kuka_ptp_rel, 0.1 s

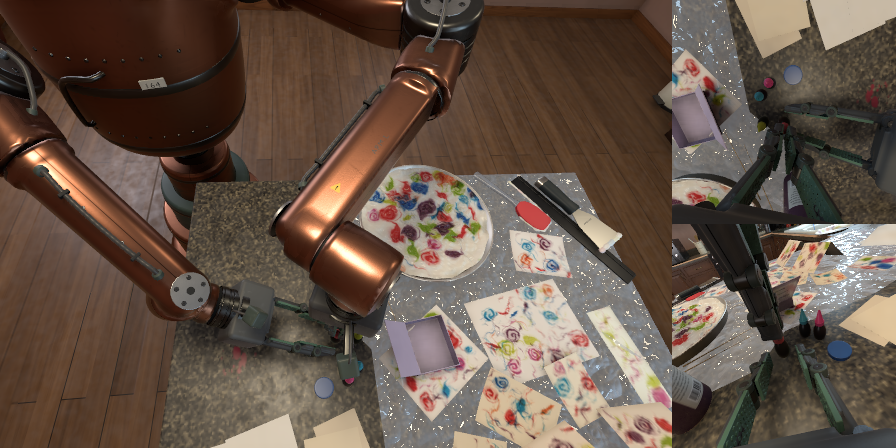R joints 103 -7 -130 40 -132 -25 -99, 626 358 30, 17 84 -52, 98 -19 0, 40. L joints 77 69 -77 93 94 -80 -163, 628 381 84, -1 -1 -100, -38 -92 1, 5. Torso joints 457. Camera 763 323 684, -49 10 -87, 8 99 7

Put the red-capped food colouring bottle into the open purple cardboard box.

R: PTP_REL {A1 1.37, A2 3.16, A3 1.22, A4 4.64, A5 1.07, A6 0.87, A7 -2.47}
L: PTP_REL {A1 1.51, A2 0.61, A3 0.75, A4 -0.56, A5 1.20, A6 -1.94, A7 0.89}
L: GRIP(0.0)
